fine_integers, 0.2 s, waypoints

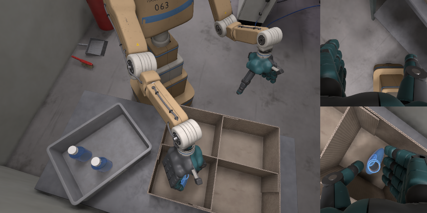R 799 -341 149, 34 -13 -93, -23 -97 5, 49, tips 0 -39 180, 43 36 184, 14 36 184, -14 36 184, -43 36 184. L 596 240 103, 26 0 -97, 0 -100 0, 156, tips 0 97 180, 43 -93 183, 14 -93 183, -14 -93 183, -43 -93 183. Camera 826 -453 953, -39 20 -90, 50 87 -2
79922,-34133,14869,29798,-3305,5415,4916,0,-3913,18009,4273,3582,18351,1424,3582,18351,-1424,3582,18351,-4273,3582,18351,59553,23981,10295,31104,-20,4106,15640,0,9660,18024,4273,-9338,18343,1424,-9338,18343,-1425,-9338,18343,-4273,-9338,18343

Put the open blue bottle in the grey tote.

79799,-34174,14828,29787,-3334,5382,4958,0,-4015,18033,4273,3538,18353,1424,3538,18353,-1424,3538,18353,-4273,3538,18353,59539,23905,10330,31102,-19,4104,15640,0,9662,18023,4273,-9340,18342,1424,-9340,18342,-1424,-9340,18342,-4273,-9340,18342
